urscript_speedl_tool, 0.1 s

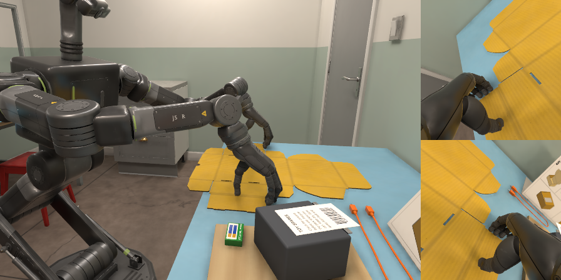R 106 336 655, -13 99 2, 98 14 -15, 60, tips 15 10 125, 21 85 125, 4 85 125, -12 85 122, -27 87 109. L 172 336 1077, -12 99 2, -98 -12 15, 61, tips 15 -9 124, 21 -87 125, 4 -85 125, -12 -85 122, -28 -87 109. Base. Camera 356, 0 29 96, 100 0 0

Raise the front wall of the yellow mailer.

speedl(in_tool([0.004, -0.102, 0.012, 0.00, 0.00, 0.00]), a=5) # right
rq_move(96) # right
set_thumb([0.000, 0.000, 0.000]) # right
set_index([0.000, 0.000, 0.000]) # right
set_middle([0.000, 0.000, 0.000]) # right
set_ring([0.000, 0.000, 0.000]) # right
set_little([0.000, 0.000, 0.000]) # right
speedl(in_tool([0.002, 0.087, 0.003, 0.00, 0.00, 0.00]), a=5) # left
rq_move(96) # left
set_thumb([0.000, 0.000, 0.000]) # left
set_index([0.000, 0.015, -0.002]) # left
set_middle([0.000, 0.000, 0.000]) # left
set_ring([0.000, 0.000, 0.000]) # left
set_little([0.000, 0.000, 0.000]) # left
set_base([0.000, 0.000, 0.00])
